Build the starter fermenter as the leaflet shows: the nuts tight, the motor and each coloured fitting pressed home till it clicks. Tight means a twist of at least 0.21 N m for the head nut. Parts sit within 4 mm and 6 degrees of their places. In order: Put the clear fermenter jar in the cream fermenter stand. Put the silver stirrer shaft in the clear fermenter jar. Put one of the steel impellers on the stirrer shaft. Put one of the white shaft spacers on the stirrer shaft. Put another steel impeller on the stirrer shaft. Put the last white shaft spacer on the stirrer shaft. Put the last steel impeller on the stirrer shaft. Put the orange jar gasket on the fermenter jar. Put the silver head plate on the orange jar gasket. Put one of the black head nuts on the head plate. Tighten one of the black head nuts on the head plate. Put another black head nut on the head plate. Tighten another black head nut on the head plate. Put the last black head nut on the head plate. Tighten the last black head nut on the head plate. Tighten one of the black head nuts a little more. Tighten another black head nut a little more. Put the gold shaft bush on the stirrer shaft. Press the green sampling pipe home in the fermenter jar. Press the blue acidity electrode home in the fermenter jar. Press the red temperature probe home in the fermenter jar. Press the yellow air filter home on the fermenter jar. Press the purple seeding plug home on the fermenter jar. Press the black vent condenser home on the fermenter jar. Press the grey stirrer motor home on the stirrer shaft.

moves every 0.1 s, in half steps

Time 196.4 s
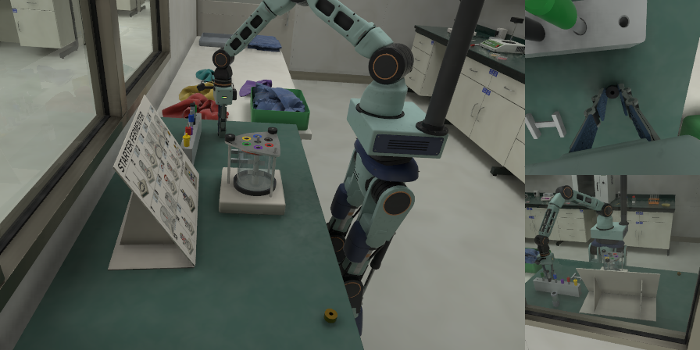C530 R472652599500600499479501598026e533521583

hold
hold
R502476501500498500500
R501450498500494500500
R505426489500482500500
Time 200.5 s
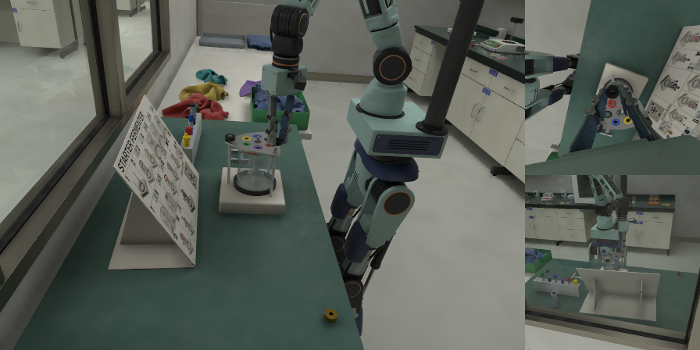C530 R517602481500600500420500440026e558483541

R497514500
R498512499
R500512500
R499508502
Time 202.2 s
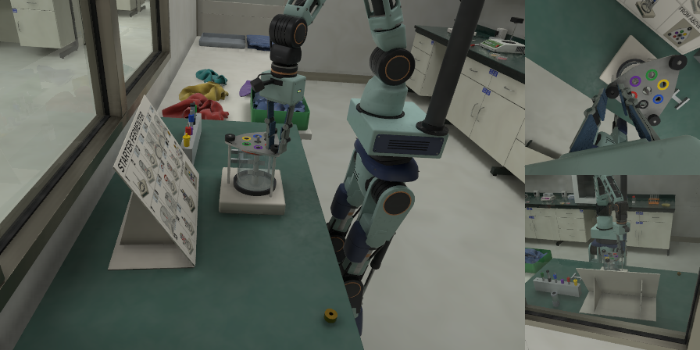C530 R517606481500600499425500567026e563481531

R499502502500612500500
R499502502500610500500
R498502503500610500500e506500487
R498502503501612498500
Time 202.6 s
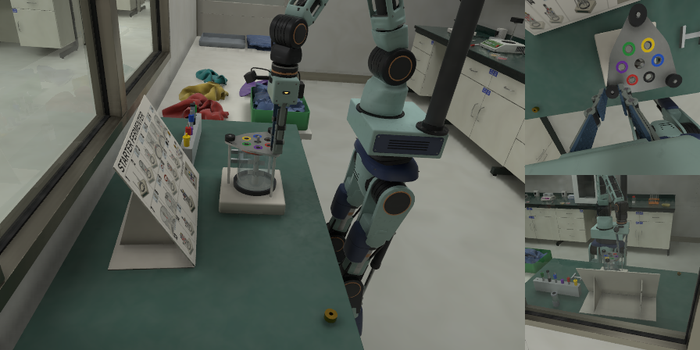C530 R517606481499600500499500600026e566480528

R498502503500612500500
R498502503500610500500
R498502506500610500500
R498504506502612501500
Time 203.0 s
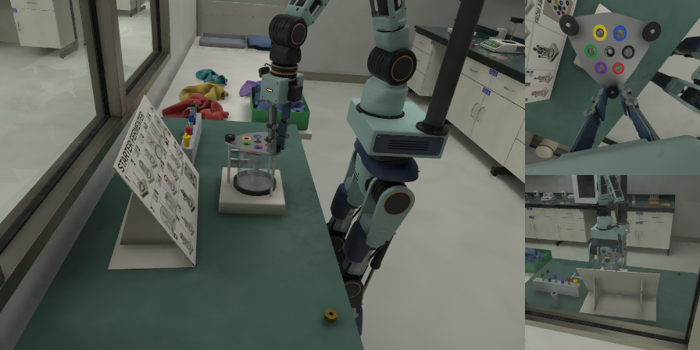C530 R517606481500600499574500567026e568480525

R498504506503610500500
R499504504501612498500
R499504504500610500500
R499504504502610501500
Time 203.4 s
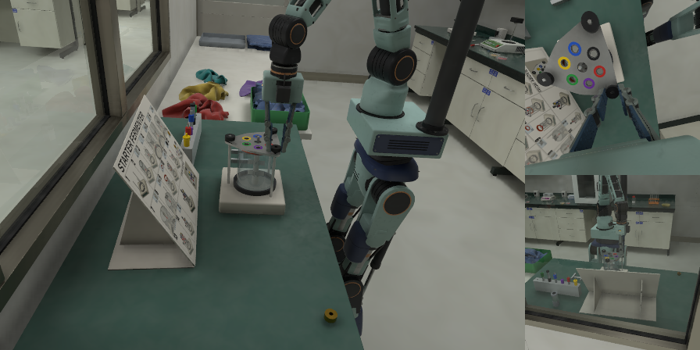C530 R517606481500600499600500491026e570480522

R499504504503610500500
R499504504501604498500
R499504504501566498500
hold
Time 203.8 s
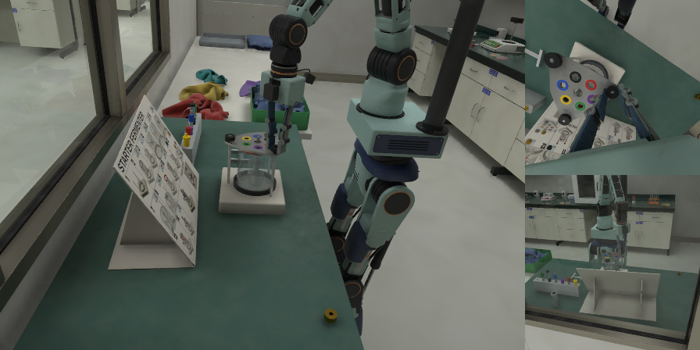C530 R517607481500600500571500430026e572480519

hold
hold
R499504504501500498514
R499504504501492498512
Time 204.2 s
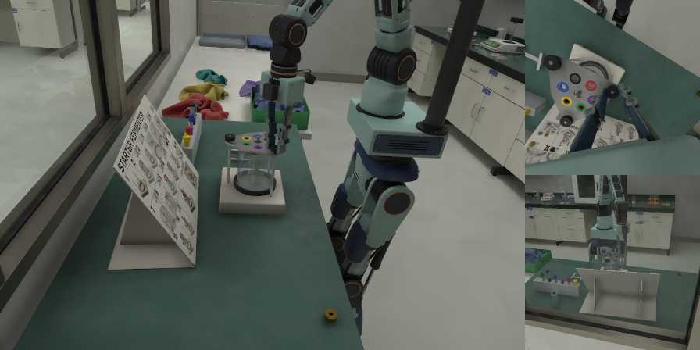C530 R517607481500600500570500429029e572480519

R501504506500452500500
R502500501500410500500
R501498498500392500500
R500500497500388500500e487500518
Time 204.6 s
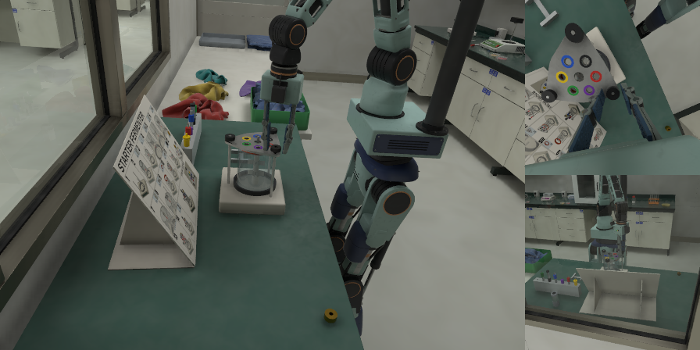C530 R517607481500600500599500486038e571480521

R500500500500388500500
R500500500500390500500
R500500500500390500500
R500500500500390500500
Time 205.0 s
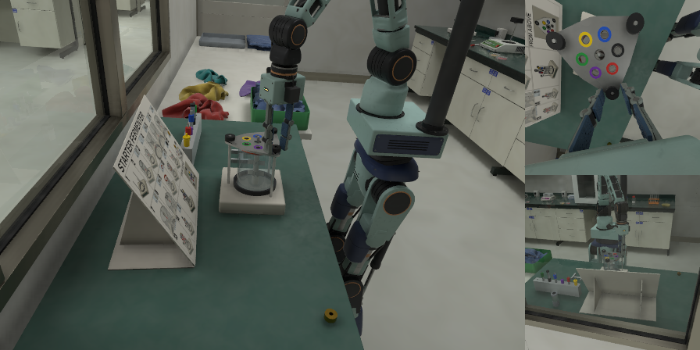C530 R517607481500600500576500565038e568480524

R500500500500388500500
R500500500500390500500
R500500500500390500500
R500500500500390500500
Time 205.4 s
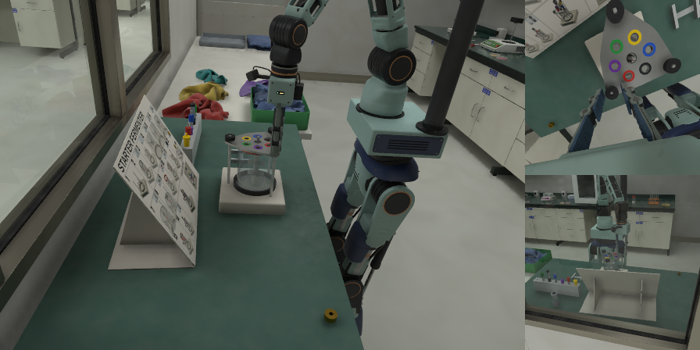C530 R517607481499600500503500600038e566480527

R500500500500388500500
R500500500500390500500e482506522
R500500500501390498500
R499500502500390500500
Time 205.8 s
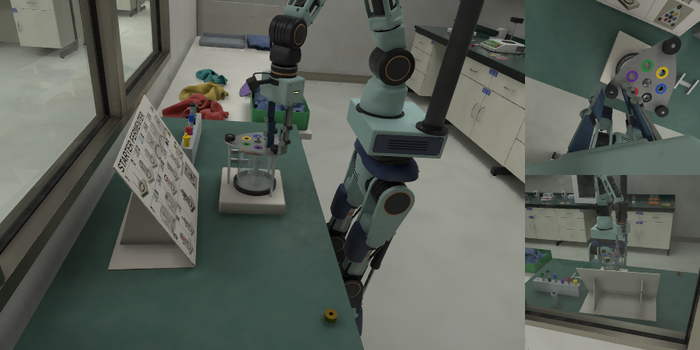C530 R517607481500600500428500569038e563481531

R500500500500390500500
R502500501500390500500
R500500500500390500500
R500500500500390500500
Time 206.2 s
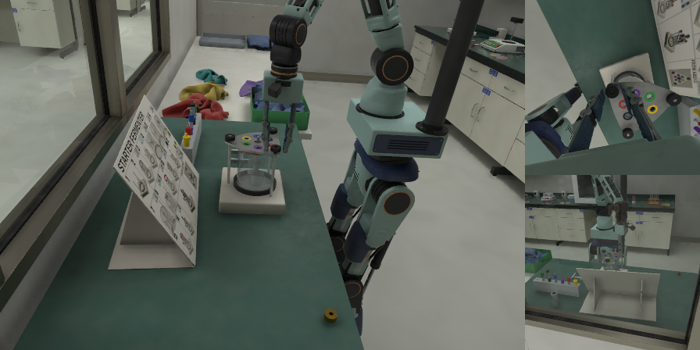C530 R517607481500600500400500493038e560482536

R500500500500390500500e474514530
R498500499500390500500
R498500499500390500500
R500498500500390500500
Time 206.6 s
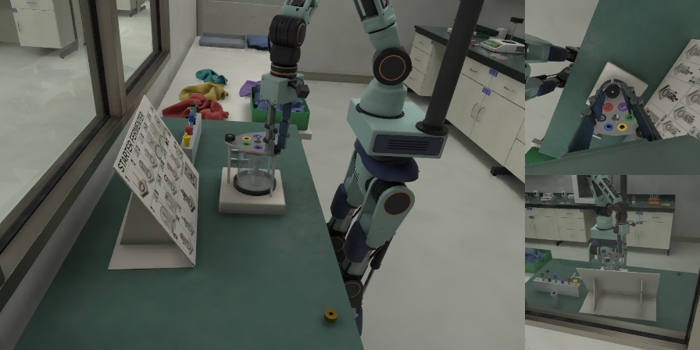C530 R517606481500600500439500420038e554486542

R500498500500392500500
R502500501500392500500
R500502500500390500500
R500502500500398500500
